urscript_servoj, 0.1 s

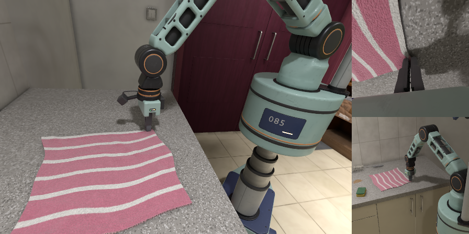R joints 36 57 -1 87 2 36 -1, 525 -363 901, 0 0 -100, -59 -81 0, 3. Torso joints 255. Camera 919 -46 1242, -77 -43 -48, -53 84 10
servoj([0.6242, 0.9888, -0.0153, 1.5203, 0.0280, 0.6298, -0.0214])
rq_move(246)
set_torso([0.255])

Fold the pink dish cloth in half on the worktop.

servoj([0.6235, 0.9960, -0.0152, 1.5198, 0.0282, 0.6237, -0.0209])
rq_move(255)
